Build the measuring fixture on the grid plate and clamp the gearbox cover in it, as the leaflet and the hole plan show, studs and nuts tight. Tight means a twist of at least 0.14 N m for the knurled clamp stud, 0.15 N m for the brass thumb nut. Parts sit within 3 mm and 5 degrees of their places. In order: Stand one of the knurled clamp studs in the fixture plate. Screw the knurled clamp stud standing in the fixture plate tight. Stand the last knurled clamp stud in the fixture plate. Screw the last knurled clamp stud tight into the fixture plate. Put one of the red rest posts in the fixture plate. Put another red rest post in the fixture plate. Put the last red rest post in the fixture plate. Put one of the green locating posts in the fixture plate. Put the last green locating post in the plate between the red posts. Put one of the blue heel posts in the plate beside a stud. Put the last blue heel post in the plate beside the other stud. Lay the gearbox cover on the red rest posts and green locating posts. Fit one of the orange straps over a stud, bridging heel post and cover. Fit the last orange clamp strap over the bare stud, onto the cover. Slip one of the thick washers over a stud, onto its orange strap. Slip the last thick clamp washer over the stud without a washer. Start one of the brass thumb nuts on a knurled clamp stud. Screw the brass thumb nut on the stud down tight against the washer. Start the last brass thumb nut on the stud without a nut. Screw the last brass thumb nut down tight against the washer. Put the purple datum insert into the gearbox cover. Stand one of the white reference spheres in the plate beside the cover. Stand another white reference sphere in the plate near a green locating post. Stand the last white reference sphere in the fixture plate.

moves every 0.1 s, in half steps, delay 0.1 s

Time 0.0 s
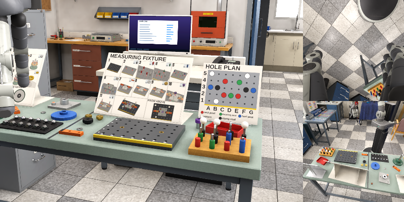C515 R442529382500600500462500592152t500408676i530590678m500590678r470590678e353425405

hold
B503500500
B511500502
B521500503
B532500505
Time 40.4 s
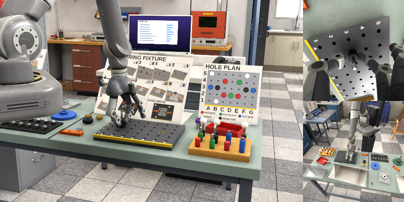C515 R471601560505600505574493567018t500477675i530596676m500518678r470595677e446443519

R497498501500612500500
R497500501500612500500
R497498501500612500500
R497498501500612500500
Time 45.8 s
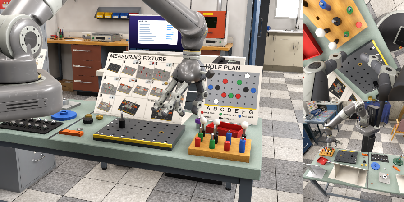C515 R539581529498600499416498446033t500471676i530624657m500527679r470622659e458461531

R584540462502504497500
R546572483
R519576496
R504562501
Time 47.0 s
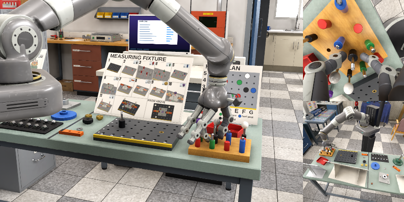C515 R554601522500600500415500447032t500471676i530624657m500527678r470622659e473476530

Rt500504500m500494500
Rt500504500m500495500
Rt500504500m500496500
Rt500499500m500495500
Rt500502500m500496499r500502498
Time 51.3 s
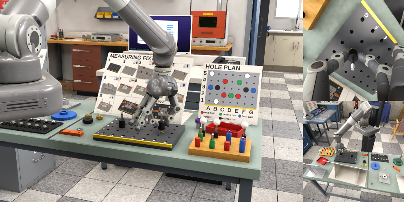C515 R509598546499600499407498463019t500476675i530599675m500518677r470605672e436464544

R500512500
R500510500
R500498500
hold
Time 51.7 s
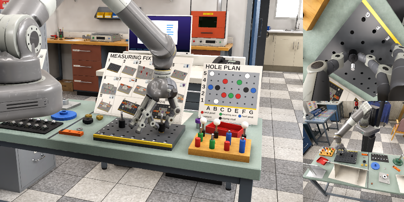C515 R509600547500600499407499463019t500477675i530599675m500518677r470605672e436465544

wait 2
R501500498
hold
Rt500513495m500481492
Rt500506498m500491497r500501499
R500500500500498500500t500499500m500501500r500501500
Rt500498500m500501500r500501500
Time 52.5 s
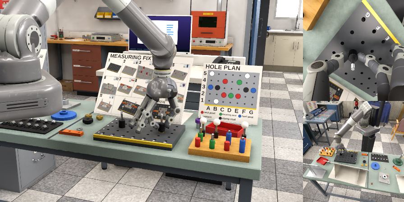C515 R509600547500600499407499463020t500476675i530599675m500519677r470604673e436465544

R499500497499496502500t500497500m500502500
R499500497499480502500m500502500
R500500500497458501500i500502499m500502500r500501499
R502500501496430502500t500499500m500502500r500502499
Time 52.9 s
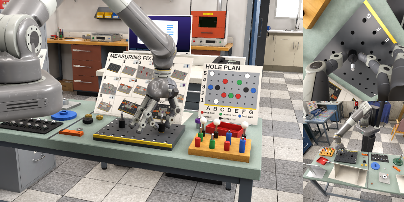C515 R509600546499600498412498452025t500473675i530599675m500522678r470604673e437464543

R502498501495406504500i500506497m500502500r500506496
R502498501496396507500
R500498500496394507500t500501500i500512492m500502500r500512492
R500498500498392503500t500500501i500510493r500509494
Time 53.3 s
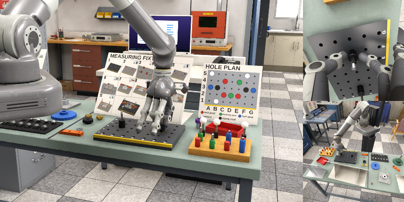C515 R510600547498600494466493406028t500473675i530605672m500524678r470607671e443459538

R500498500499392502500i500510492r500514490
R500498500502394501500i500512491
R498500499502394501500i500510492r500509492
R499500497500394500500i500507494r500505496
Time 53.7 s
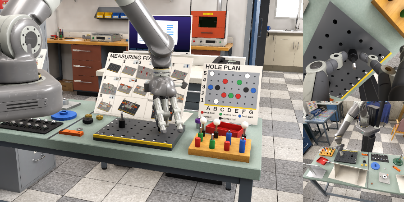C515 R510599547503600494546493412029t500472676i530620661m500525678r470619662e449454530

R500498500500394500500i500503497r500505496
R500498500500394500500i500504496r500505496
R500500500500394500500
R498500499502394501500
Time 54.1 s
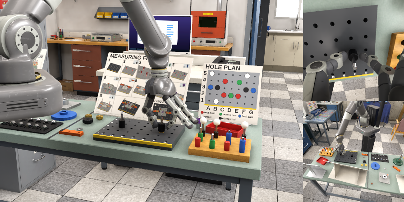C515 R510599547507600498596492474029t500472676i530621660m500525678r470624658e456449520

R498500499501392503500
R501500498500394500500
R501500498500394500500
R500500500499394502500
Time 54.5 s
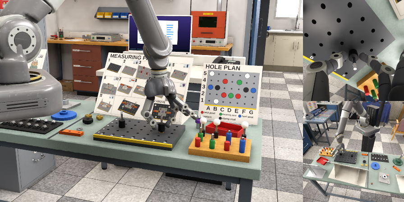C515 R509599547507600503584493554029t500472676i530621660m500525678r470625657e465448509

R501500498501394503500
R501500498502394501500
R501500498502394501500
R500500500500394500500
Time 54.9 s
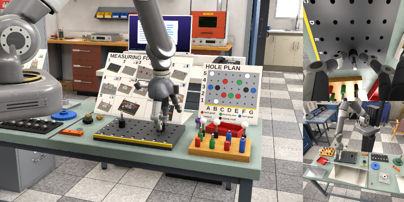C515 R509599547502600507517493598029t500472676i530621660m500525678r470625657e474449498

R500502500500394500500
R500502500500394500500
R500500500500394500500
R502500501499392502500
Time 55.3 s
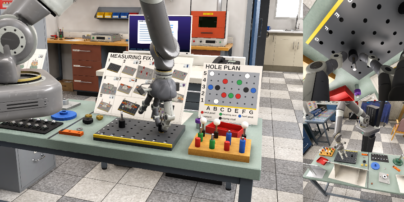C515 R509600547496600506439493579029t500472676i530621660m500525678r470625657e482454490

R502500501499392502500
R500500500500394500500
R500500500500396500500
R500498500500426500500
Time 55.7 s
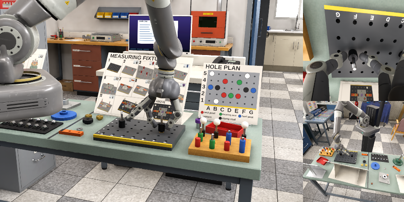C515 R509599547493600501401493508029t500472676i530621660m500525678r470625657e487459485

R500500500500470500500
hold
hold
Rt500503499i500504497m500499500
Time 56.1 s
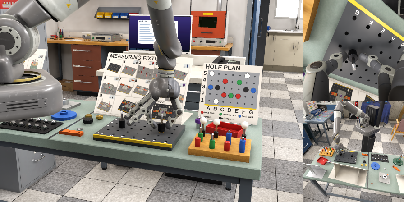C515 R509599547493600499401493485029t500472676i530621660m500525678r470625657e488459485

Rt500506499m500496500
Rt500506500
Rt500502500m500496500
Rt500499500m500496500
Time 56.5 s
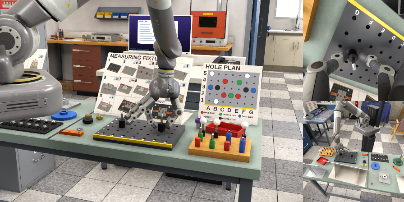C515 R510599547494600499401493485023t500476676i530624657m500522678r470625657e488459485

Rt500502499m500499500
Rt500510497i500497503m500489496r500496503
Rt500517494i500493506m500480491r500493506
Rt500521492i500493506m500473488r500493506
R500500500500518500500i500492506r500492506
